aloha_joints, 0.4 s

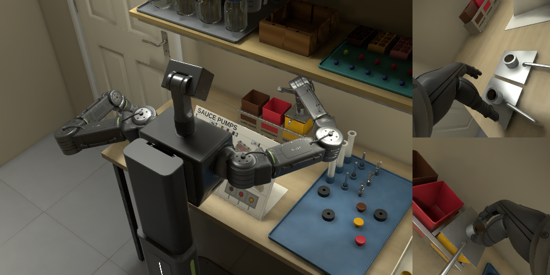R joints 87 36 -80 90 63 -70 45, 623 -116 196, -1 2 -100, 98 20 -1, 28, tips 13 18 104, 20 58 105, 6 59 105, -9 36 47, -18 36 42. L joints 108 134 -113 121 101 -60 -47, 254 472 78, 1 0 -100, -87 49 -1, 81, tips 13 11 103, 20 -89 104, 5 -90 105, -9 -34 56, -18 -33 50. Torso joints 733. Base. Camera -767 -805 1391, 56 50 -66, 62 -78 -6
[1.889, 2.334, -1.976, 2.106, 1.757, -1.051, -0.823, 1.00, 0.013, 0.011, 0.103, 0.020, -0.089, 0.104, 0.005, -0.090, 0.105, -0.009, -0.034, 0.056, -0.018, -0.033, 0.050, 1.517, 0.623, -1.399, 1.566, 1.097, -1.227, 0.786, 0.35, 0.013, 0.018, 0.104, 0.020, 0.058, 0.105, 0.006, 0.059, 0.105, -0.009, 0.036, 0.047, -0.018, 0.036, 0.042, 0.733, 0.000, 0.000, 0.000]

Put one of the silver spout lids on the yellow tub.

[1.889, 2.334, -1.976, 2.106, 1.757, -1.051, -0.823, 1.00, 0.013, 0.011, 0.103, 0.020, -0.089, 0.105, 0.006, -0.090, 0.105, -0.009, -0.034, 0.056, -0.018, -0.033, 0.050, 1.505, 0.624, -1.404, 1.568, 1.082, -1.218, 0.796, 0.16, 0.015, 0.040, 0.098, 0.018, 0.046, 0.102, 0.006, 0.049, 0.101, -0.009, 0.035, 0.047, -0.018, 0.036, 0.042, 0.733, 0.000, 0.000, 0.000]
